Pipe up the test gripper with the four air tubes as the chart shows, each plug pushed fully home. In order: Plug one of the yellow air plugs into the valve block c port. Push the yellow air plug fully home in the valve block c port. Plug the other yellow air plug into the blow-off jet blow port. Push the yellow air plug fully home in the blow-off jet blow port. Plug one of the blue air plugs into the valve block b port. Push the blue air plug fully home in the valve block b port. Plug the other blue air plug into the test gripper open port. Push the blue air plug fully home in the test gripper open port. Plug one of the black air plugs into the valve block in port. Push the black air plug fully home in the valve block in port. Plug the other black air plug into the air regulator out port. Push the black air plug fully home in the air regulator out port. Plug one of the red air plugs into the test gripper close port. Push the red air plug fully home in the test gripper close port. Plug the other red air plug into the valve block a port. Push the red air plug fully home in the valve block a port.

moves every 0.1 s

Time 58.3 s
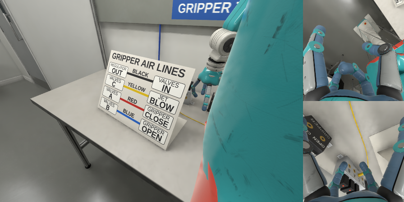C536 R556571359496600507404494528109t500405609i595500609m500528623r472500623e588452346 L423451265500600500554500584050t500532623i573500623m500468623r517500579e411430201 E443535

R500499493501484500500
R499498493501485500500
R499498495501488501500
R499499497500492501500
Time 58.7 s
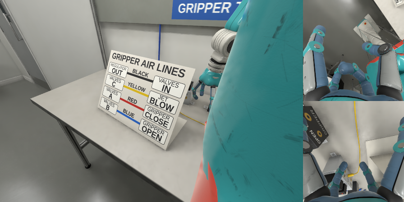C536 R555571356494600507400493506109t500405609i595500609m500528623r472500623e588452346 L423451265500600500554500584050t500532623i573500623m500468623r517500579e411430201 E443535

R500499498500496500500
hold
hold
R501498499500500500500 B499500500
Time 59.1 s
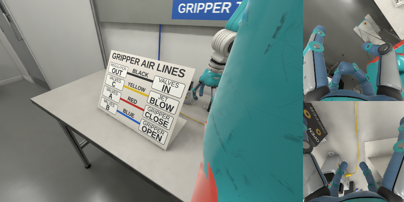C536 R555571356493600507400493502109t500405609i595500609m500528623r472500623e588452346 L423451265500600500554500584050t500532623i573500623m500468623r517500579e411430201 E443535

B492500500
B480500500
B466500500
B455500500
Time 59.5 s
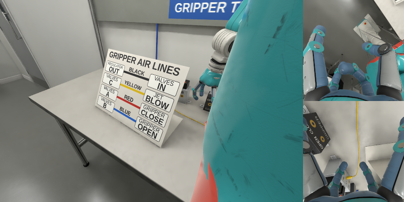C536 R556571356494600507400494502109t500405609i595500609m500528623r472500623e590452345 L423451265501600500554500584050t500532623i573500623m500468623r517500579e412430200 E443535

B447500500
B442500500
B442500499
B446500499
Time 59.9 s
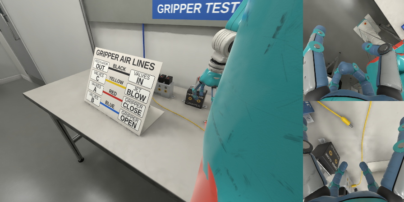C536 R555571356493600507400493502109t500405609i595500609m500528623r472500623e588452346 L423451265500600500554500584050t500532623i573500623m500468623r517500579e411430201 E443535

B454500499
B466500499
B479500499
hold
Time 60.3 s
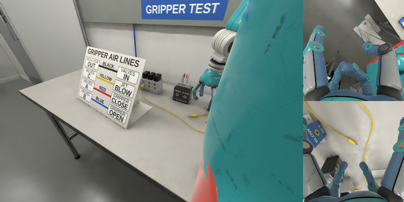C535 R555571356493599507400493502109t500405609i595500609m500528623r472500623e587452346 L423451265500600500554500584050t500532623i573500623m500468623r517500579e410430202 E443535

hold
hold
hold
hold
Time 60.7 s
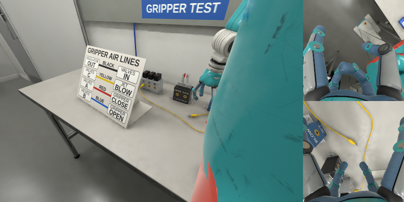C536 R555571356494600507400493502109t500405609i595500609m500528623r472500623e589452345 L423451265500600500554500584050t500532623i573500623m500468623r517500579e411430201 E443535

hold
hold
R497499500500496499500 B500500500
R495500499500491499500
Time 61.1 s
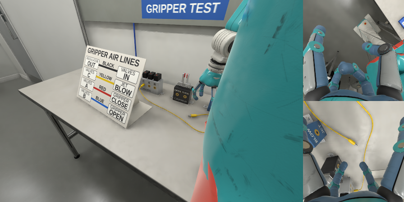C536 R555571356494600507400494500109t500405609i595500609m500528623r472500623e589452346 L423451265500600500554500584050t500532623i573500623m500468623r517500579e411430201 E443535

R493500499499487499500
R491500500499485499500
R491501501499484498500
R492502502500484498500 L500499500
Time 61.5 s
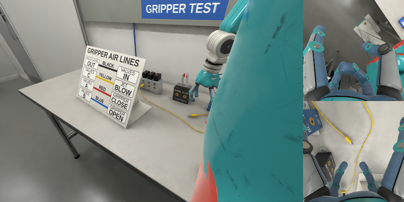C536 R551572356495600504402496479109t500405609i595500609m500528623r472500623e587454347 L423451265500600500554500584050t500532623i573500623m500468623r517500579e411430201 E443535

R494503501500484498500
R497503500499484498500
R498503500499484499500
R500504501499484499500
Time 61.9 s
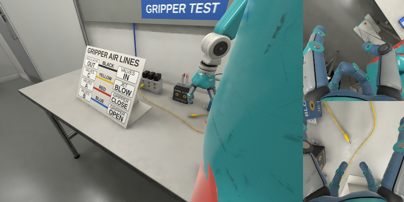C536 R549574356496600502410498456109t500405609i595500609m500528623r472500623e585457349 L423451265500600500554500584050t500532623i573500623m500468623r517500579e411430201 E443535

R502505502499484498500
R503507504499483498500
R504509506500483498500
R504510506500485498500
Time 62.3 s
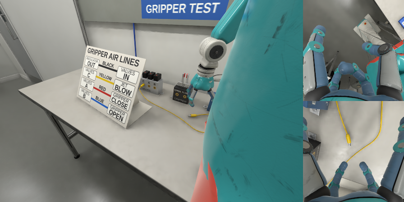C536 R550578358499600501424500435109t500405609i595500609m500528623r472500623e583460351 L423451265500600500554500584050t500532623i573500623m500468623r517500579e411430201 E443535

R504513505499488499500
R505516505500492499500
R508520505500496500500
R511522504
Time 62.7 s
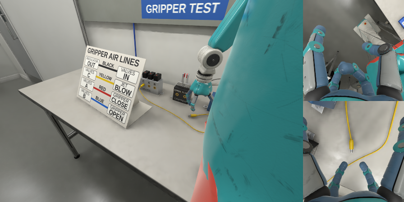C536 R552586360500600500434500425109t500405609i595500609m500528623r472500623e580466353 L423451265500600500554500584050t500532623i573500623m500468623r517500579e411430201 E443535

R510518504500500500500
R508512503
R504506502
hold
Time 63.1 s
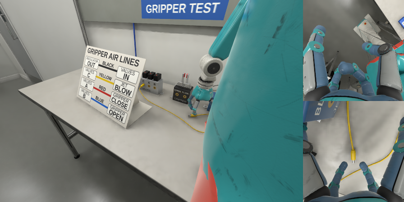C536 R556592362500600500434500425109t500405609i595500609m500528623r472500623e579470353 L423451265500600500554500584050t500532623i573500623m500468623r517500579e411430201 E443535

hold
hold
R501502499
R501507499
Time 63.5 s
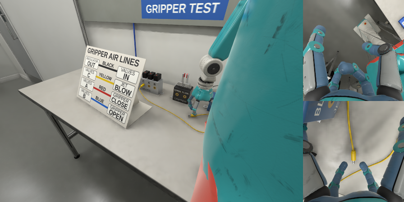C536 R556593362500600500434500425109t500405609i595500609m500528623r472500623e579471354 L423451265500600500554500584050t500532623i573500623m500468623r517500579e411430201 E443535

R501509500
R501508500
R501508499
R501508500
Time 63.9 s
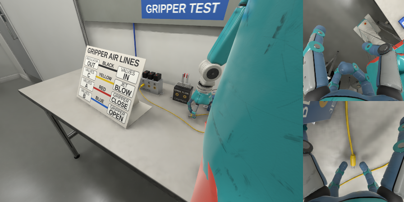C536 R556597362500600500434500425109t500405609i595500609m500528623r472500623e577475354 L423451265500600500554500584050t500532623i573500623m500468623r517500579e411430201 E443535

R500505500
hold
hold
Rr499500500
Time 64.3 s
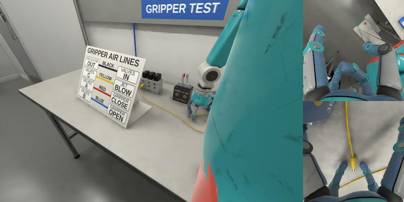C536 R556599362500600500434500425109t500405609i595500609m500528623r472500623e577476354 L423451265500600500554500584050t500532623i573500623m500468623r517500579e411430201 E443535

Rm500494501r507500500
Rr506500501
Rm500494501r506500501
Rm500494501r506500501
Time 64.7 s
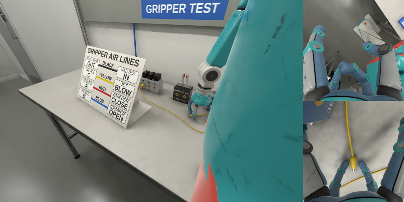C536 R556599362500600500434500425104t500405609i595500609m500523624r477500624e577476354 L423451265500600500554500584050t500532623i573500623m500468623r517500579e411430201 E443535

Rm500494501r506500501
Rm500494501r506500501
Rm500494500r506500500
Rm500494500r506500500
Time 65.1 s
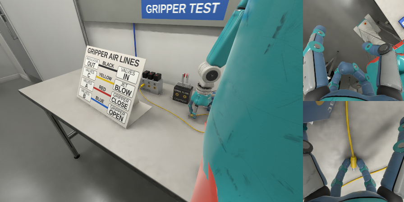C536 R556599362500600500434500425098t500405609i595500609m500518625r483500625e577476354 L423451265500600500554500584050t500532623i573500623m500468623r517500579e411430201 E443535

Rm500494500r506500500
Rm500494500r506500500
Rm500494500r506500500
Rm500492498r508500498
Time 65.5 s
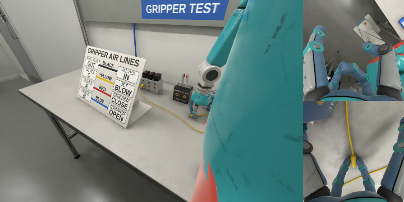C536 R556598362500600500434500425097t500405609i595500609m500516627r484500627e577476354 L423451265500600500554500584050t500532623i573500623m500468623r517500579e411430201 E443535

hold
hold
R498495497
R494488495
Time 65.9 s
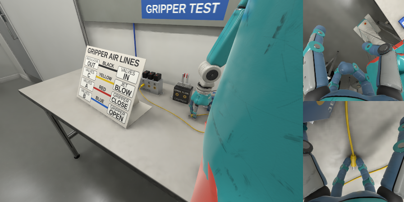C536 R555598361500600500433500425096t500405609i595500609m500515627r485500627e577475354 L423451265500600500554500584050t500532623i573500623m500468623r517500579e411430201 E443535

R490483494
R491482493
R492483493
R492483493
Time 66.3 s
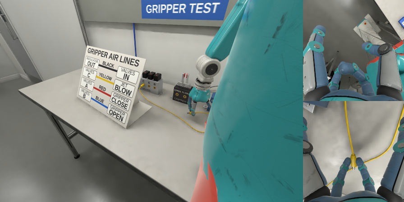C536 R551591359500600500433500425096t500405609i595500609m500515627r484500627e579471354 L423451265500600500554500584050t500532623i573500623m500468623r517500579e411430201 E443535

R492483492
R493484492
R496489495
hold
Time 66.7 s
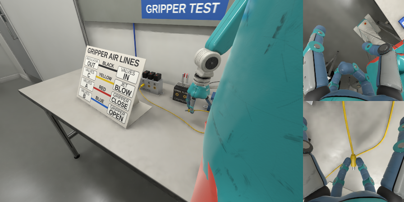C536 R548585356500600500434500425096t500405609i595500609m500515627r484500627e580467353 L423451265500600500554500584050t500532623i573500623m500468623r517500579e411430201 E443535

R500498500
hold
R500498500500501500500
R501498499501504500500
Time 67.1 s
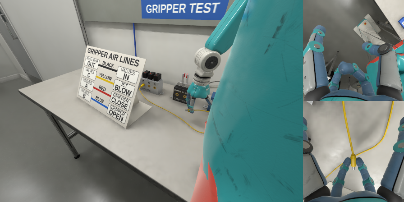C536 R548585356500600500433500426096t500405609i595500609m500515627r484500627e580467353 L423451265500600500554500584050t500532623i573500623m500468623r517500579e411430201 E443535

R501497499501508500500
R501497498501512499500
R501497498502515499500
R501497497502515499500
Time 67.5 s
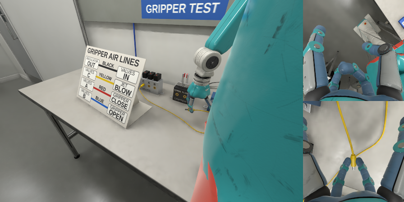C536 R548585356501600502422502438096t500405609i595500609m500515627r484500627e580466353 L423451265500600500554500584050t500532623i573500623m500468623r517500579e411430201 E443535

R501497497501515499500
R501497497501516500500
R502497497502516500500
R502497498502515499500
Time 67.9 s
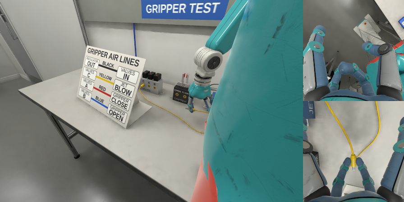C536 R549584355503600504409504458096t500405609i595500609m500515627r484500627e581466352 L423451265500600500554500584050t500532623i573500623m500468623r517500579e411430201 E443535

R502498498502515499500
R503498498502515499500
R503498498501516499500
R503497498501516500500e497498501
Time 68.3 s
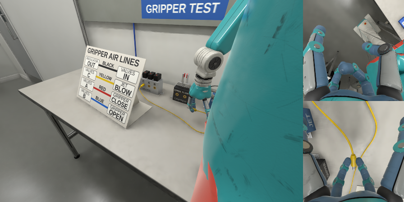C536 R550584354506600505402506480096t500405609i595500609m500515627r484500627e582467352 L423451265500600500554500584050t500532623i573500623m500468623r517500579e411430201 E443535

R503497498502515500500
R503497498502515499500
R504498497501516499500
R503498498502515498500
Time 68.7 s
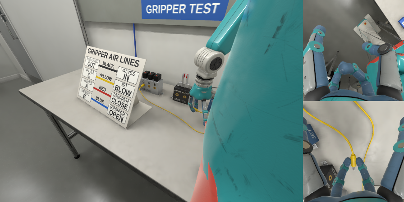C536 R551584353508600506400508504096t500405609i595500609m500515627r484500627e581466352 L423452265500600500554500584050t500532623i573500623m500468623r517500579e411430201 E443535

R503498499502515497500
R504499499502515496500
R505499499502515495500
R506499498502514494500
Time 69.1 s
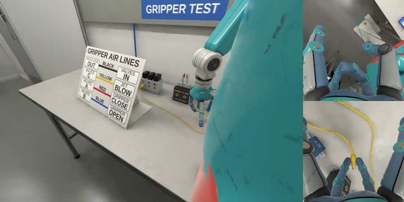C536 R553584353515599506405513527096t500405609i595500609m500515627r484500627e581468353 L423452265500600500554500584050t500532623i573500623m500468623r517500579e411430201 E443535

R506498499501514494500
R507499499501514495500
R507499499502514495500
R507500499502515494500
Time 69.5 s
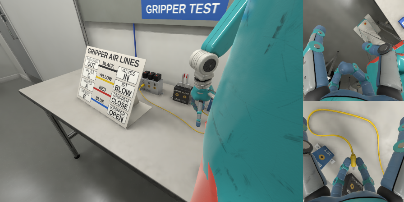C536 R556584352524597504414520547096t500405609i595500609m500515627r484500627e580470353 L423451265500600500554500584050t500532623i573500623m500468623r517500579e411430201 E443535

R507500500502515494500
R507499500502514495500
R508499500502514495500
R509499501501515495500
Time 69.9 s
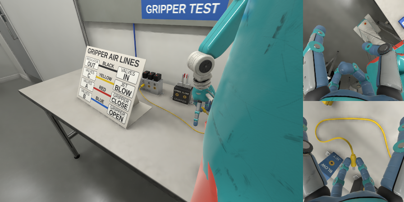C536 R559584352533594501428525565096t500405609i595500609m500515627r484500627e579471354 L423451265500600500554500584050t500532623i573500623m500468623r517500579e411430201 E443535

R509499501501515495500
R509500502502514494500
R509500502502514494500
R509500502502514494500
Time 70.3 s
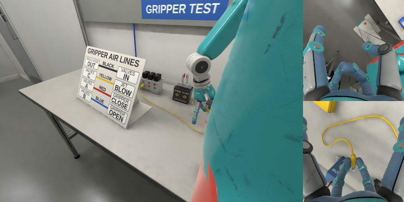C536 R563585353540591495446528580096t500405609i595500609m500515627r484500627e578473354 L423451265500600500554500584050t500532623i573500623m500468623r517500579e411430201 E443535

R508500503502515495500
R508501506501515496500
R509503508500515496500
R510506511500515496500
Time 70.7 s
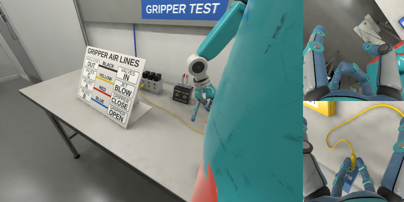C536 R566586355545588486468530590096t500405609i595500609m500515627r484500627e577475354 L423451265500600500554500584050t500532623i573500623m500468623r517500579e411430201 E443535

R511508513500514497500
R510507511500511498500
R507505508500508498500
R504501504500504499500
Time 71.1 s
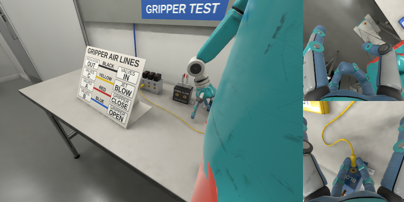C536 R570590360545587478485532594096t500405609i595500609m500515627r485500627e576479354 L423451265500600500554500584050t500532623i573500623m500468623r517500579e411430201 E443535

hold
R501498500
hold
hold
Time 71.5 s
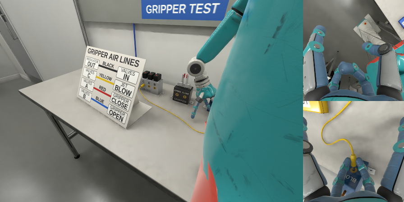C536 R570590360545586478486532594096t500405609i595500609m500515627r485500627e576479354 L423451265500600500554500584050t500532623i573500623m500468623r517500579e411430201 E443535

R501500501500503500500
R502501502499505501500
R503500502
R503499502499501500500
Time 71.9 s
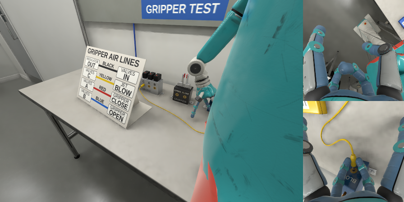C536 R571590361543587475490532594096t500405609i595500609m500515627r485500627e576480354 L423451265500600500554500584050t500532623i573500623m500468623r517500579e411430201 E443535

R503498502
R503498503
R503498504
R504498504501500500500
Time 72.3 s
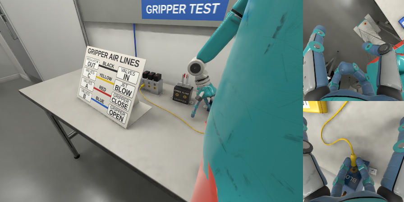C536 R572590362543586474491533594095t500405609i595500609m500514627r485500627e576480354 L423452265500600500554500584050t500532623i573500623m500468623r517500579e411430201 E443535

R504498505
R505498506
R505498506
R505499507
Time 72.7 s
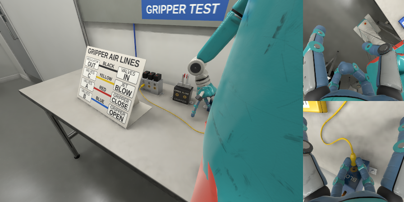C535 R572590362543586474491533594095t500405609i595500609m500514627r485500627e576480355 L423452265500600500554500584050t500532623i573500623m500468623r517500579e411430201 E443535

hold
hold
Rm500497499
Rr503500500
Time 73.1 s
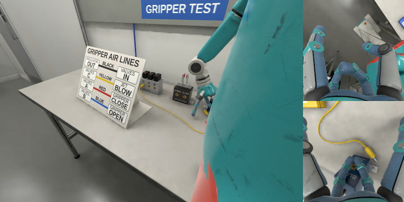C536 R573590364543586474491532594090t500405609i595500609m500509625r491500625e576480354 L423451265500600500554500584050t500532623i573500623m500468623r517500579e411430201 E443535

Rr503500499
hold
R500498499500500501500
R500498497503498503500
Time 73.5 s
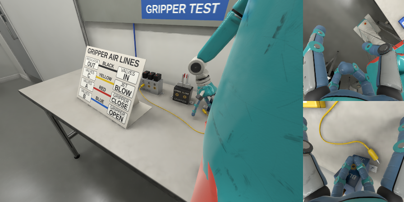C536 R573590364543587475491532594090t500405609i595500609m500509625r493500624e576480354 L423451265500600500554500584050t500532623i573500623m500468623r517500579e411430201 E443535

R499499495507497506500
R500501494510496509500
R500502493511495512500
R501503494512495512500
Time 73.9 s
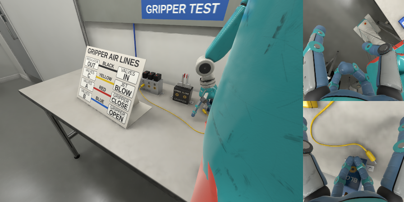C536 R572591362533594489482518597090t500405609i595500609m500509625r493500624e581475353 L423451265500600500554500584050t500532623i573500623m500468623r517500579e411430201 E443535

R501504496512495513500
R502506498511497514500
R503507499510499514500
R504509501507500511500
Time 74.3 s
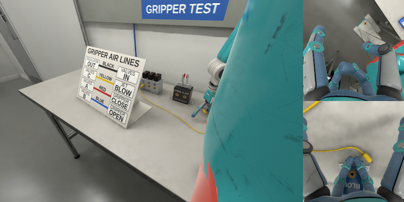C536 R572595361514599506476497597090t500405609i595500609m500509625r493500624e586473350 L423451265500600500554500584050t500532623i573500623m500468623r517500579e411430201 E443535

R504510503505500507500
R502509503e500508500
R501507501501500501500
R500503501
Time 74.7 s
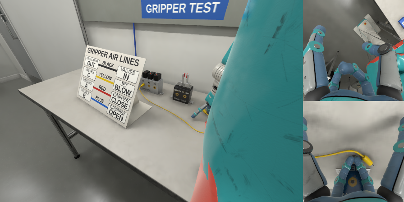C536 R573598362507599511476491597090t500405609i595500609m500509625r493500624e586475350 L423451265500600500554500584050t500532623i573500623m500468623r517500579e411430201 E443535

R500499499
R496499493
R492499487
R488499482m500498500
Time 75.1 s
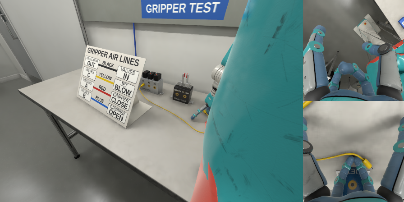C536 R571599360507599511476491597089t500405609i595500609m500509625r493500624e587476350 L423451265500600500555500584050t500532623i573500623m500468623r517500579e411430201 E443535

R486499481m500497499
R488499482m500496499
R489499484m500495498
R492499488
